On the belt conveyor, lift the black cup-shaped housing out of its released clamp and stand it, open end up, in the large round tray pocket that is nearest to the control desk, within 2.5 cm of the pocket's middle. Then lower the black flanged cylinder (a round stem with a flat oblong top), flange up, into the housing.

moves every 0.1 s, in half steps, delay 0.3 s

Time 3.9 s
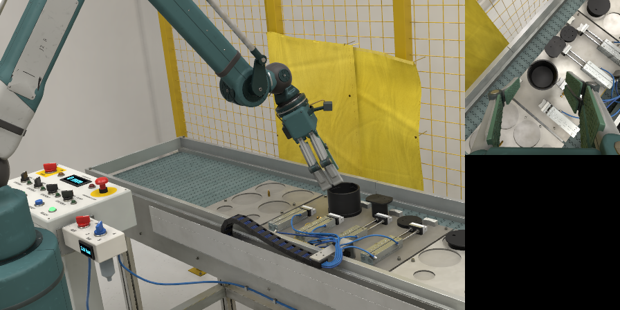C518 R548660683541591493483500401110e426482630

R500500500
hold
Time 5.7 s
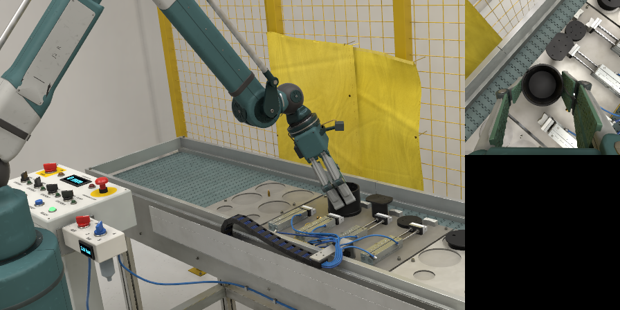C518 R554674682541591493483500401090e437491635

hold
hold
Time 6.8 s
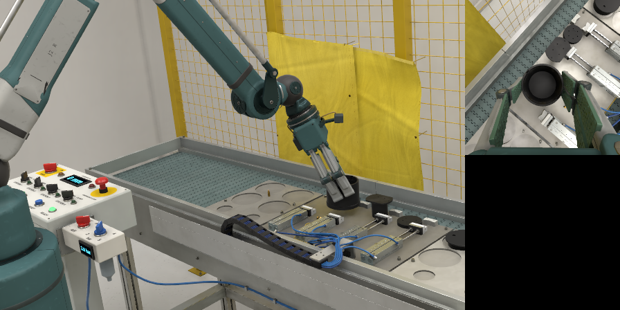C518 R553667683540591493484500401090e434488633

R409500560495472497500
R409500560496474500500
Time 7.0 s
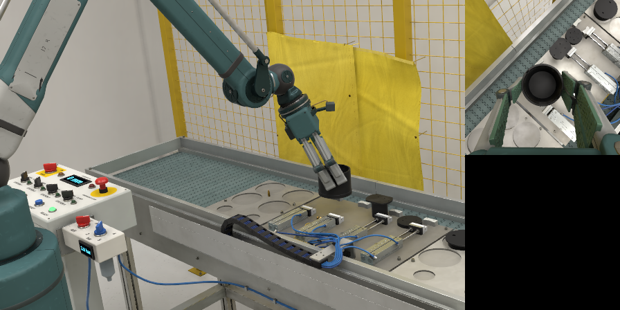C518 R547659687541591495490499401090e427483631

R409502560496474502500
R410502558495472504500
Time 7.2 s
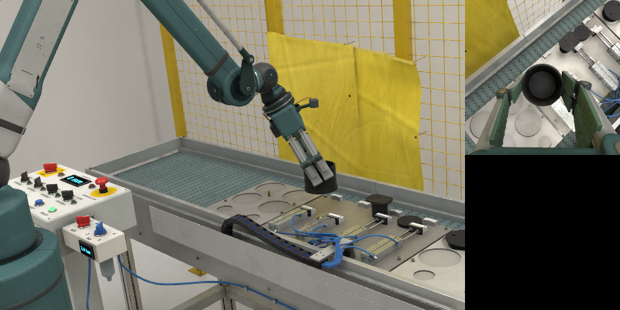C518 R537659693543590497500497400090e421480632

R407502559496472502500
R409502560496474502500
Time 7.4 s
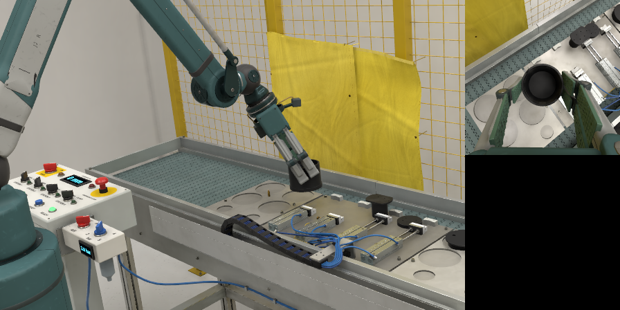C518 R527659700544590499510494401090e416478635

R409502560496472502500
R409504560496472502500
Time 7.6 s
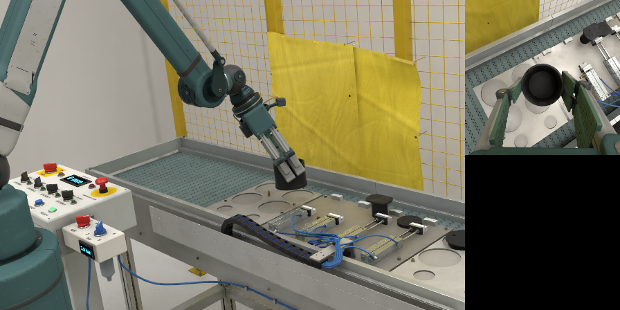C518 R517659706544590502521492403090e412476637

R408512557496474502500
R417526554496476502500
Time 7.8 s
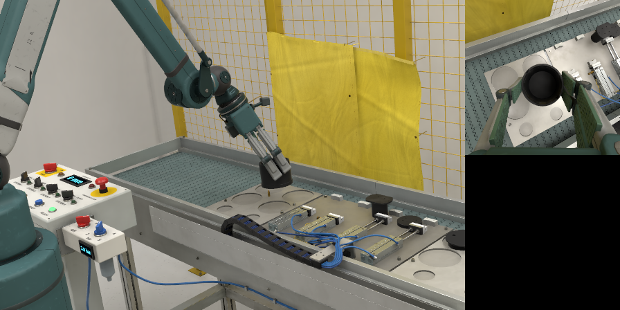C518 R507659713544590505530490405090e407475639

R443544538498482503500
R470552519500490504500
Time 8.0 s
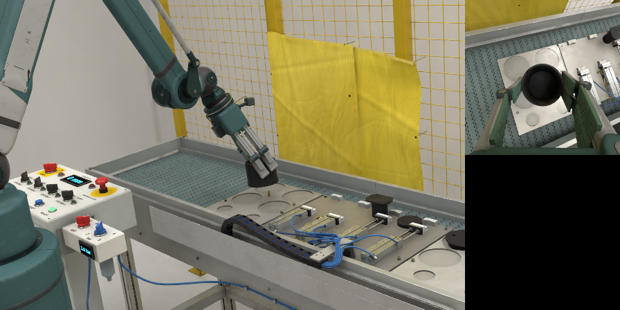C518 R497660719544589508540488409090e403474641

R489542507
R496522502500498504500
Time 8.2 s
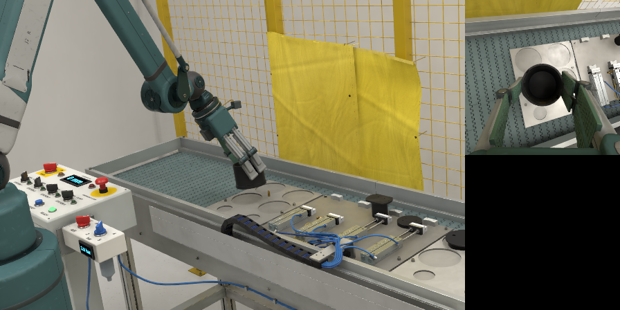C518 R488663724544589510547486413090e400475644

R502508501
hold
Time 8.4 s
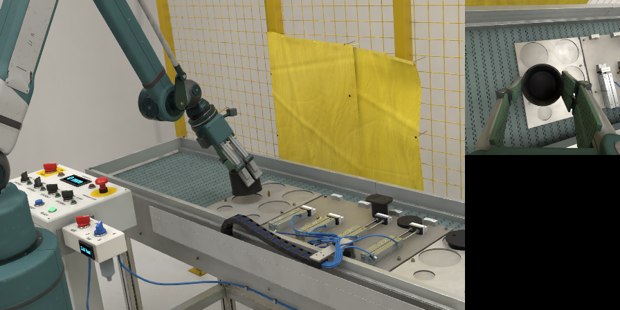C518 R486669726543590511550487414090e401478649

hold
R499508497
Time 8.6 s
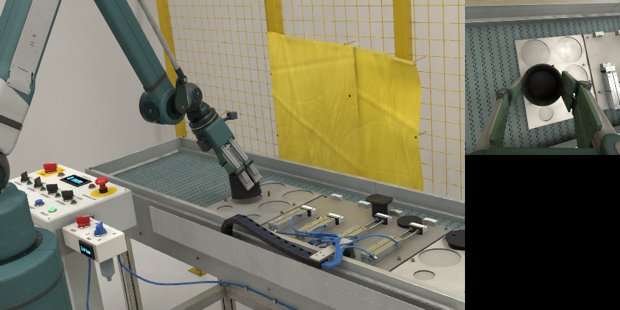C518 R485671726542590511551487415090e402479650

R499516497
R498512503
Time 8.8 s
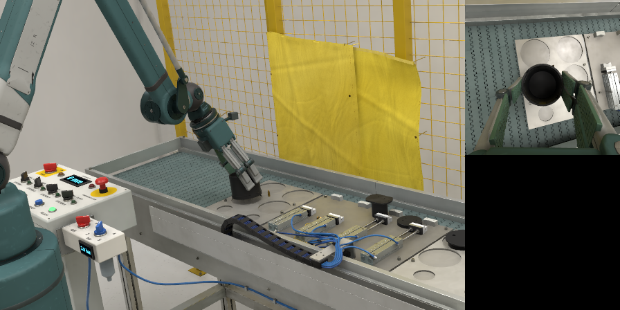C518 R486671726541590511551487415090e403479651

R495504509
R495500509
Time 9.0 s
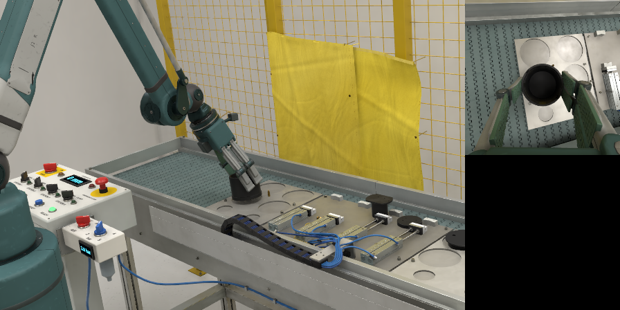C518 R486672726542590511551487415090e403480651

R497500505502500501500
R499504502507500504500
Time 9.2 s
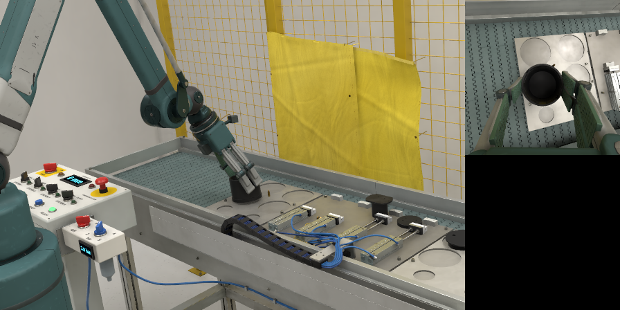C518 R485673726542590511551487415090e404481652

R502506497514500508500
R503508495517500510500
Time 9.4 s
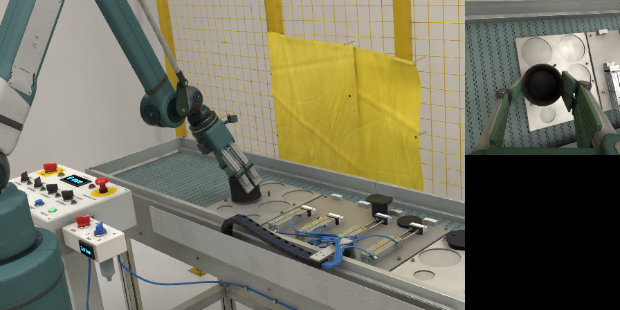C518 R485673727542590511550487415090e404481653

R503508495514500508518
hold
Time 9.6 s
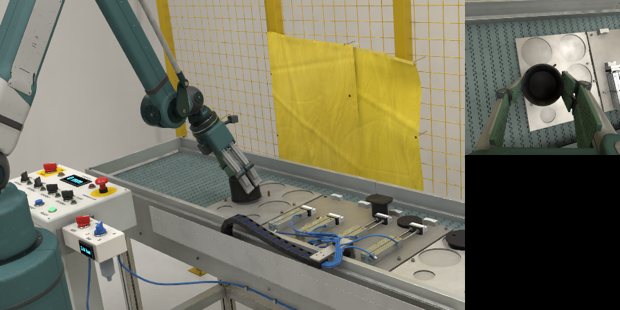C518 R485674726540591513551490414090e404481652

hold
R498502503
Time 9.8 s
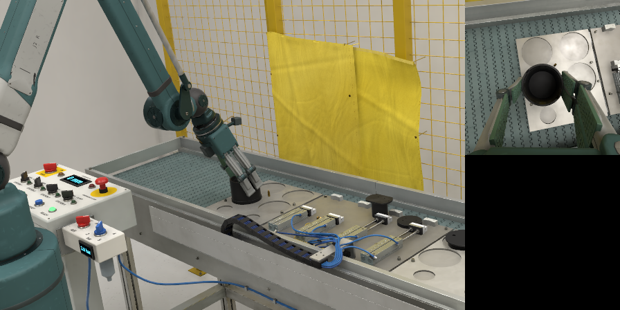C518 R486675725537591520551498414090e406480650

hold
R500500500
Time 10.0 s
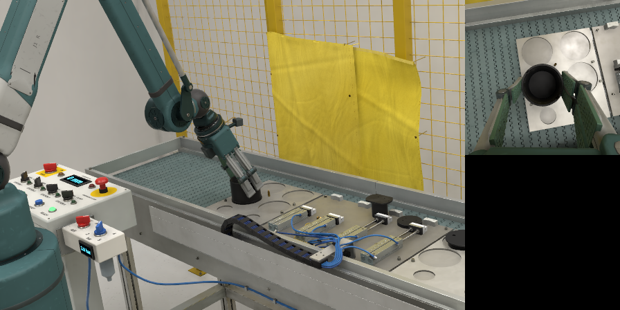C518 R486675725536591521551500414094e407480649

hold
hold
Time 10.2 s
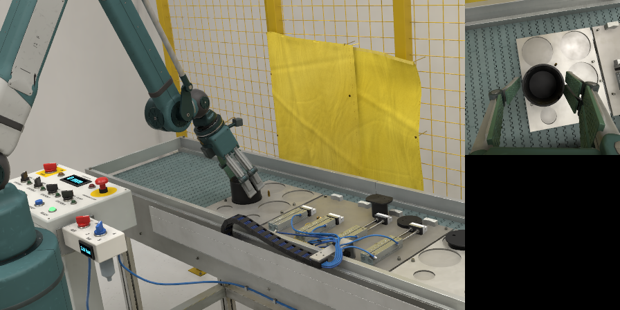C518 R486675726536591521551500414109e407481649

R497476498
R495450492502502501500
R505432480503508502500
R525432469507516504500
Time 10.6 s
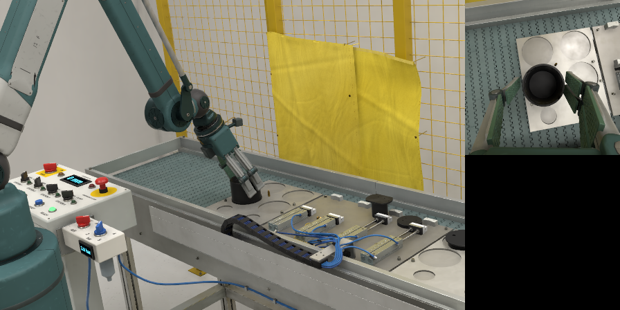C518 R486675726536591521551500414109e407481649

R549452459510524506500
R571480454511530509490
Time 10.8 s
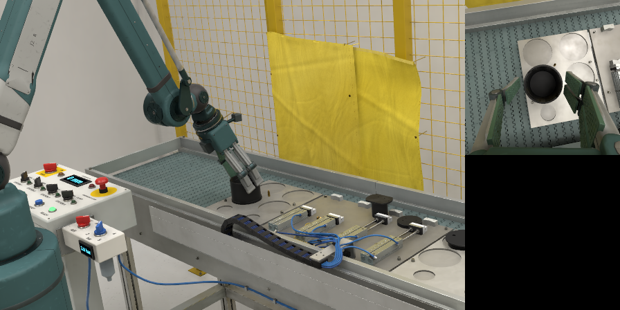C518 R485669725535591521550500414109e404477645

R583496454511534509500
R582498451511536509480
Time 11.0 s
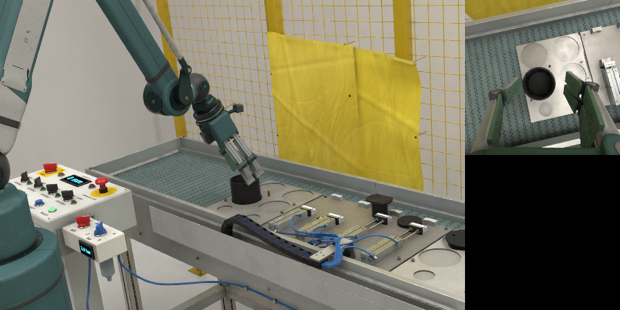C518 R488662722535592520545503411109e401472638

R582498451512536507500
R582498451510534506478
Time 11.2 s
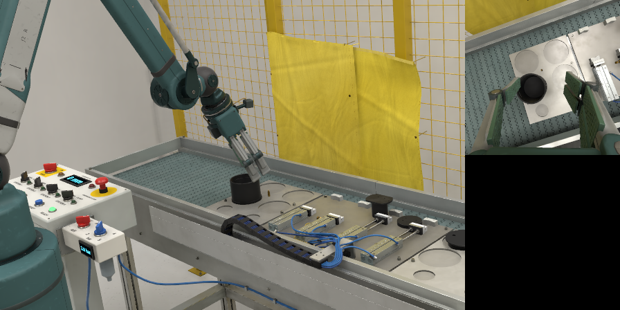C518 R497659715533592520531509406109e405472633

R581498450509534508500
R582500451506536510492
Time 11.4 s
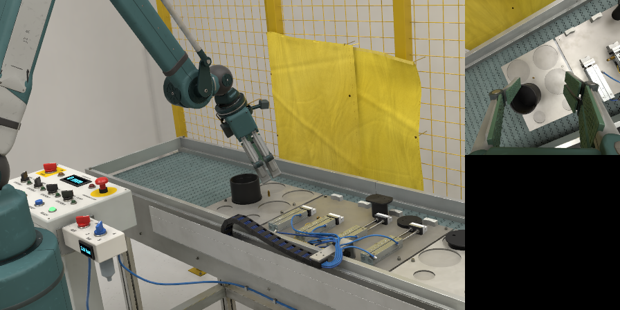C518 R504659711532593520521514403100e407472632

R585498450503536511500
R586498449503534511500
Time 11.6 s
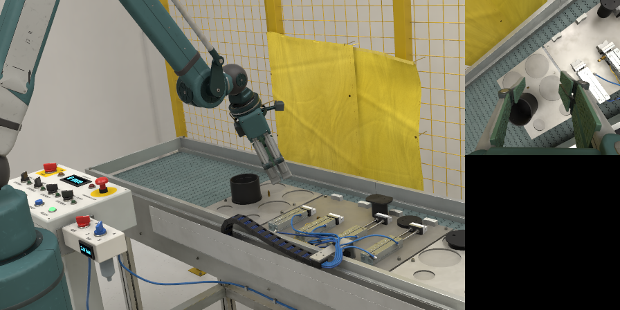C518 R513658706531593520508519402078e411473630

R587498447500534512500
R586498449496534514500
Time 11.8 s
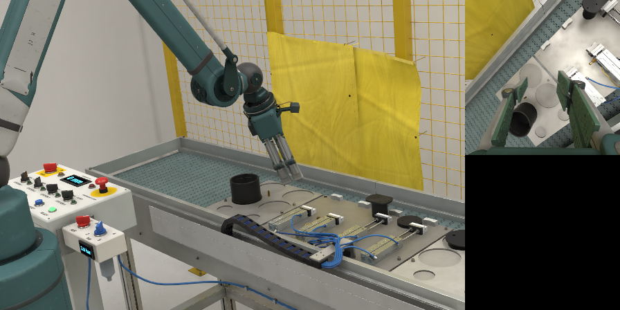C518 R522658701529594519493521403070e416475628

R585498450495532516500
R586498449495532516500
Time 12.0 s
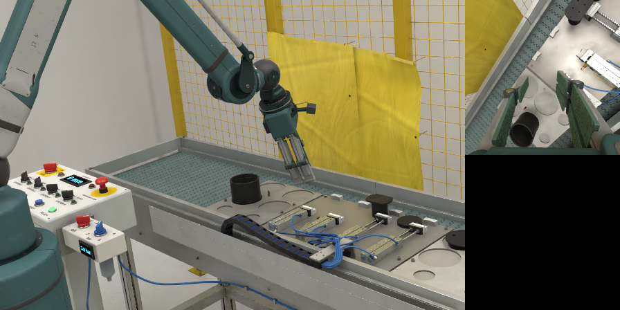C518 R532658695527595516479522405070e421477626

R586498449493532517500
R585502450493532517500
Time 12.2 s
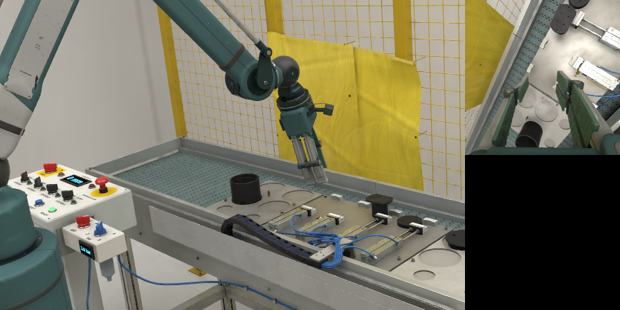C518 R544658688521597511463518409070e429482624

R586506449494532515500
R581514450494530515500
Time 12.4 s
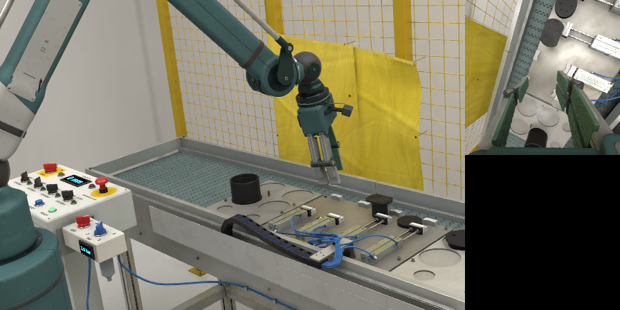C518 R551657683516598509453515413070e433484623

R562532462496522511500
R539544477497514505500
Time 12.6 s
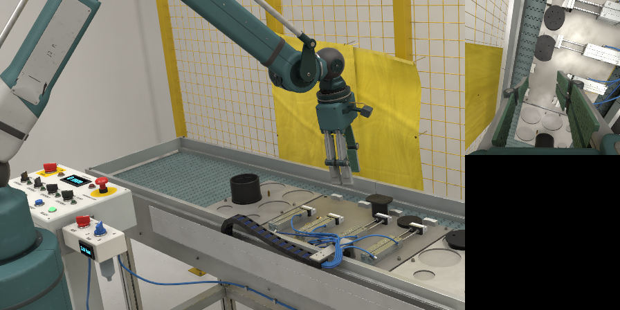C518 R561657678509599504442509419070e440489623

R518536490497508501500
R504520498
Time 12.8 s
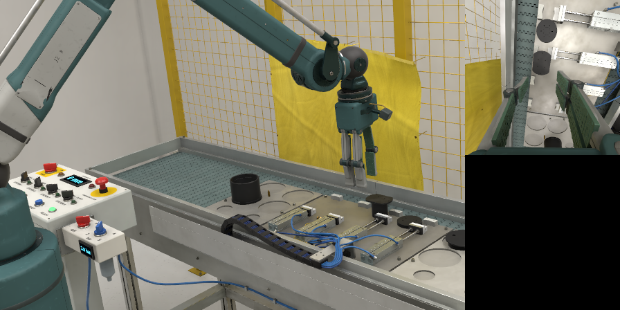C518 R570659672503600501432503426070e448495622

R500508500
hold
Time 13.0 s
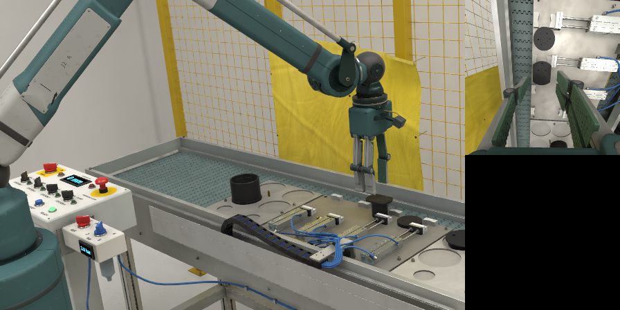C518 R575664669500600500428500431070e453501622

hold
R497500501
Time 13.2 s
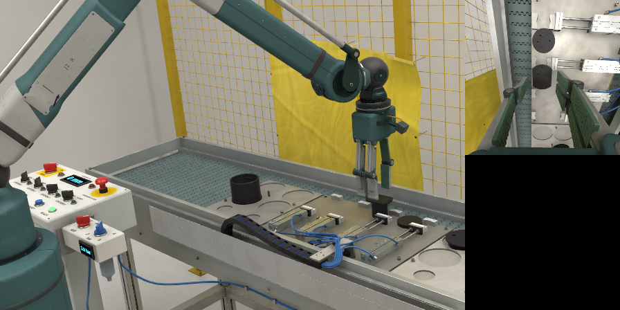C518 R576666669499600500427499432070e455503622

hold
hold
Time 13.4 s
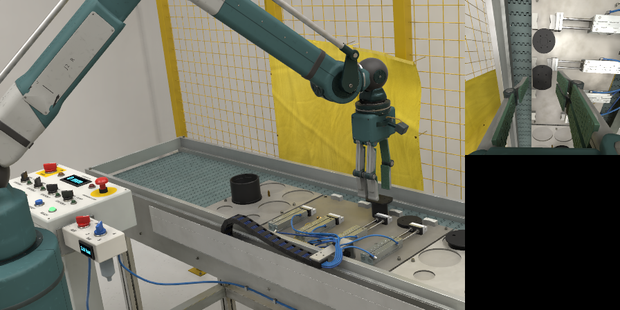C518 R576667669500600500427500431070e455503622

R503514499
R505526499500500500460
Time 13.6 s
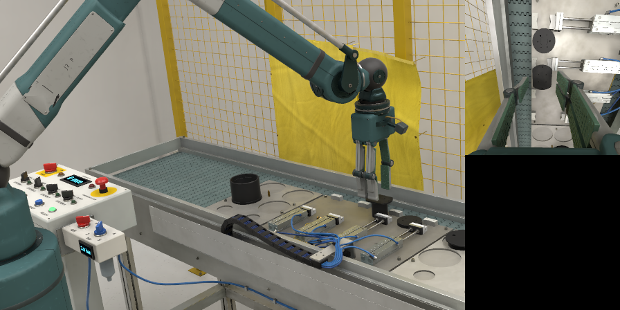C518 R576667669500600500427500431070e455503622

R505520499502500501460
R501508498502500501460
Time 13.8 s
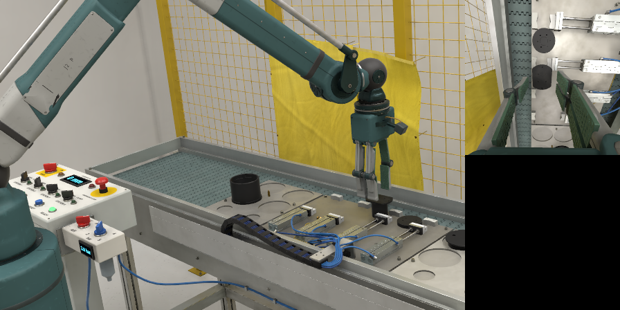C518 R575667669500600500427500431070e455503622

R498502499500500500500
R500500500498500499460
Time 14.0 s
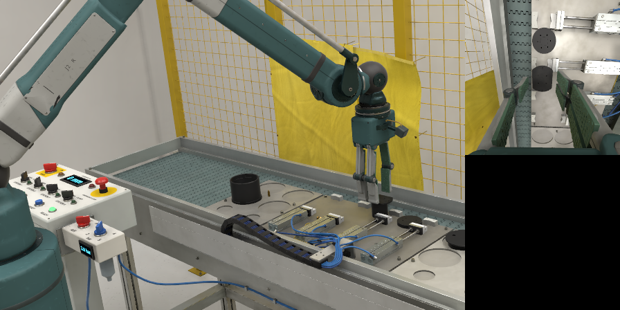C518 R576670669500600500427500431070e457505623

R500498500500500500460
R500500500500500500490
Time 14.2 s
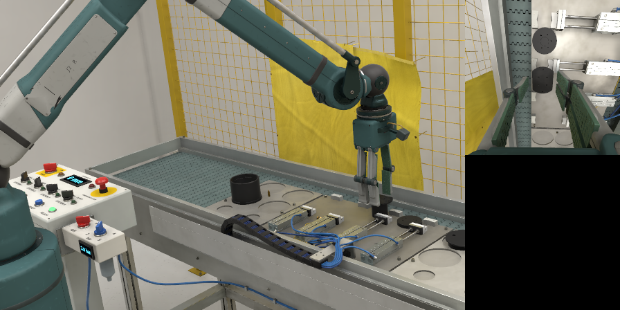C518 R576671669500600500427500431067e457505622

R500500500500500500490
R500498500500500500490
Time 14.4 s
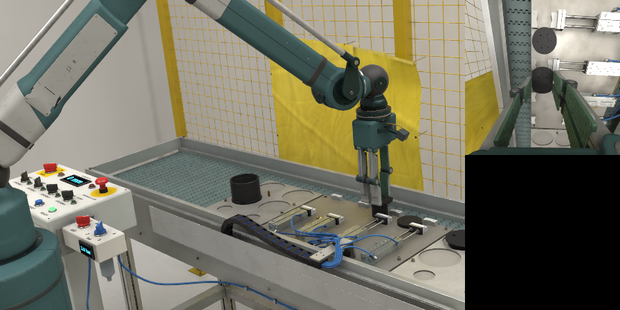C518 R576671669500600500427500431051e457505623

hold
hold
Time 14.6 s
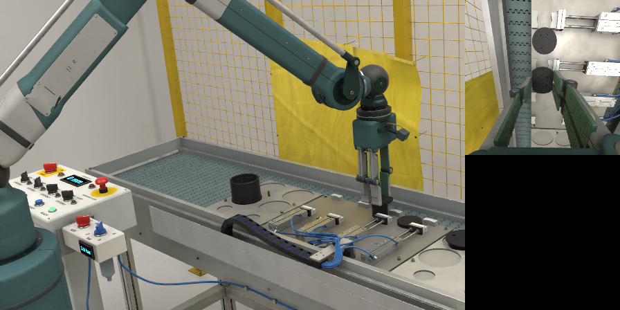C518 R576671669500600500427500431051e457505623

R500500500
R500496500
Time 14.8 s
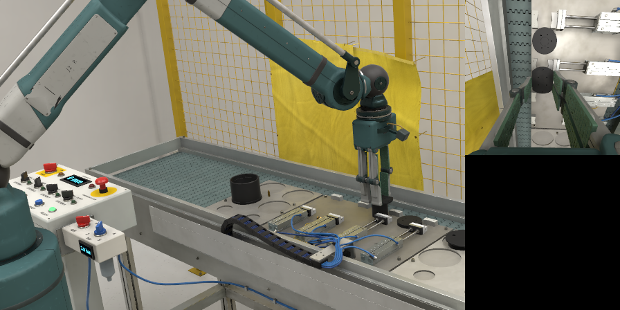C518 R576671668500600500427500431051e457505623

R500478500
R497456501
R486432508
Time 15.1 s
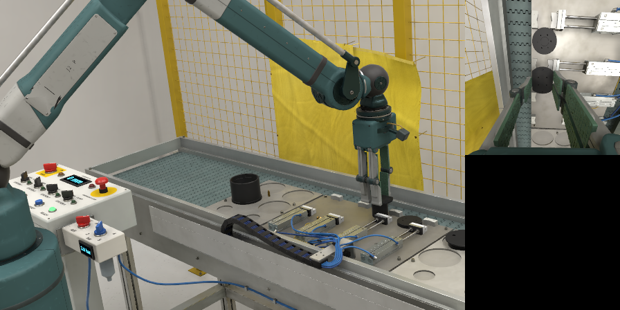C518 R576671669500600500427500431051e457505623

R471422518
R447436534
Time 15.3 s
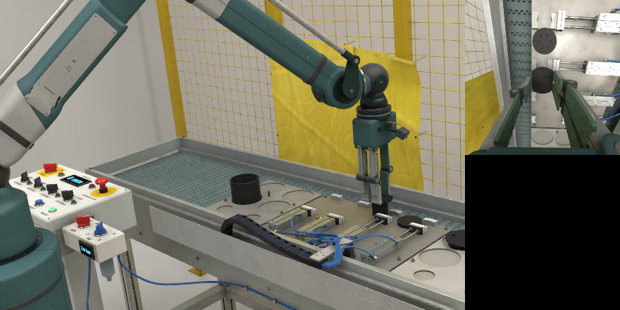C518 R576669669500600500427500431051e456504622

R428462548
R417482554
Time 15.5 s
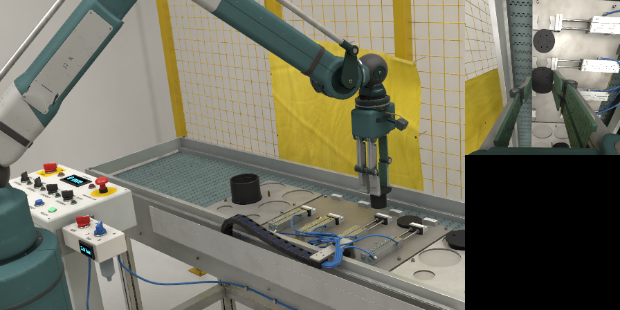C518 R574659670500600500427500431051e450497621

R413490553
R415494554
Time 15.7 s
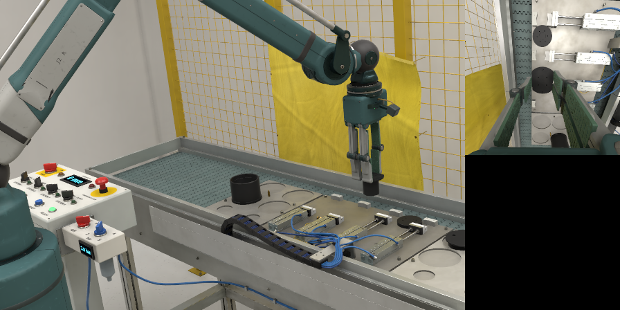C518 R568653674501600500427501431051e443492622

R415494554
R414496556
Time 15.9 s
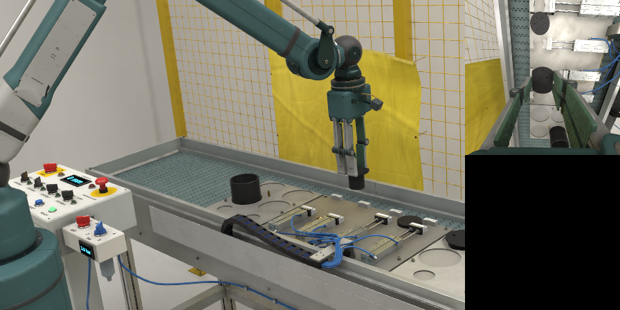C518 R558651680502600500427501431051e438488624

R414494556
R415494554
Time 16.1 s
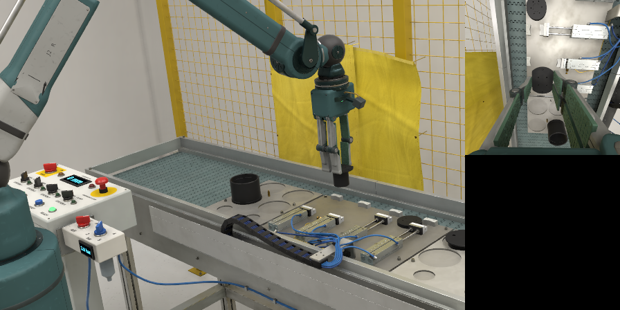C518 R551651684502600500427501431051e435486625

R415494554
R414494556
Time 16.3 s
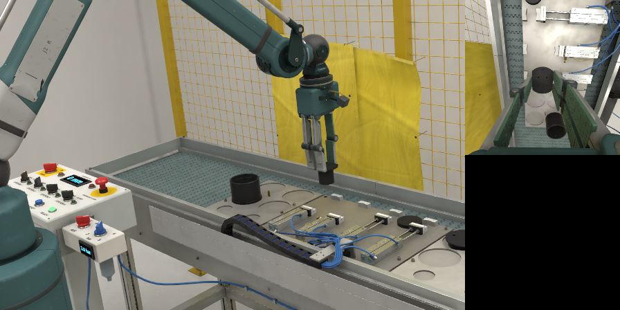C518 R541650690501600500427501431051e430483627

R414496556
R415496554
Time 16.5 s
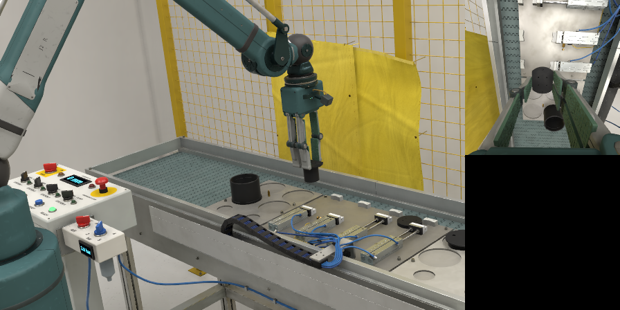C518 R532650696502600500427501431051e425481629

R415494554
R414494556
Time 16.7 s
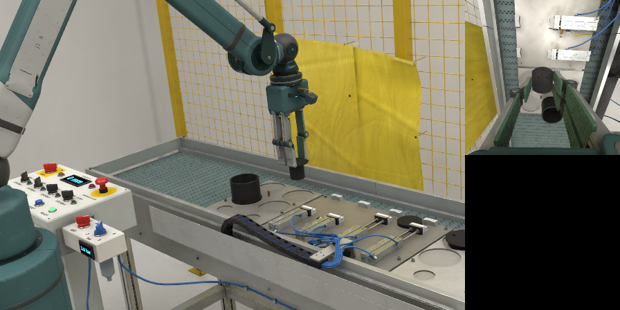C518 R522649702501600500427501431051e420479631

R414496556
R416506555
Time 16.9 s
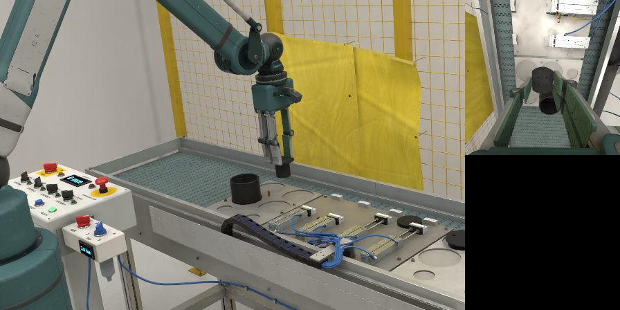C518 R510648710501600500427501431051e413476634

R422516549
R447536534
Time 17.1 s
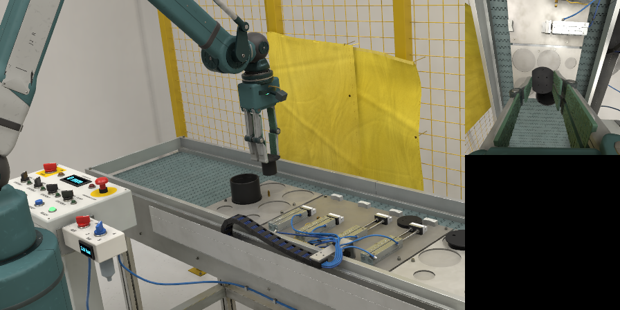C518 R503648714501600500427501431051e411475635

R472548516
R491540507
